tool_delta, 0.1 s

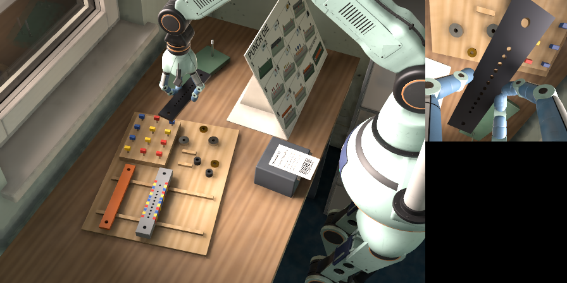R -74 1007 1058, 0 100 -1, -87 1 50, 30, tips 0 -41 146, 8 12 141, -7 12 141. Base. Camera 1149, 1 75 66, 100 -1 0

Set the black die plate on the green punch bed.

R457529495500500506485t500542480i503475493m497474493
